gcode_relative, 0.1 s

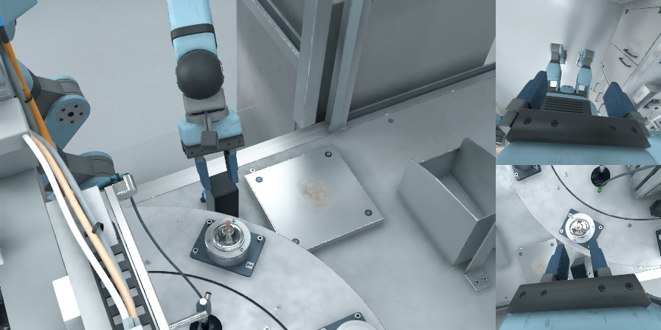R 351 -740 1089, -7 -55 -83, -99 13 0, 36. L 432 -18 1259, 0 0 -100, 0 -100 0, 94. Camera 125 -1321 1928, 27 55 -79, 91 -42 1

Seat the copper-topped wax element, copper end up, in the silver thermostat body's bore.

M2
